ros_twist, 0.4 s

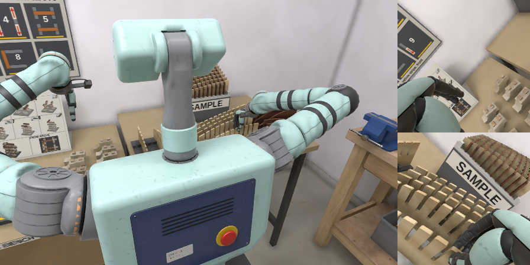R 490 -436 99, 5 8 -100, 100 -3 4, 1, tips 13 31 104, 18 45 105, 3 45 105. L 536 202 263, 0 0 -100, -100 0 0, 81, tips 13 10 103, 18 -89 104, 3 -89 105. Base. Camera -317 132 658, 77 -36 -52, -40 -92 4

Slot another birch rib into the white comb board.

right_twist: {linear: {x: 0.001, y: 0.000, z: -0.003}, angular: {x: 0.00, y: 0.00, z: 0.00}}
right_gripper: {position: 0.003}
right_thumb: {thumb_x: -0.002, thumb_y: -0.025, thumb_z: 0.008}
right_index: {index_x: 0.001, index_y: 0.015, index_z: 0.005}
right_middle: {middle_x: -0.001, middle_y: 0.011, middle_z: 0.004}
left_twist: {linear: {x: 0.000, y: 0.000, z: 0.000}, angular: {x: 0.00, y: 0.00, z: 0.00}}
left_gripper: {position: 0.081}
left_thumb: {thumb_x: 0.000, thumb_y: 0.000, thumb_z: 0.000}
left_index: {index_x: 0.000, index_y: 0.000, index_z: 0.000}
left_middle: {middle_x: 0.000, middle_y: 0.000, middle_z: 0.000}
cmd_vel: {linear: {x: 0.000, y: 0.000}, angular: {z: 0.000}}
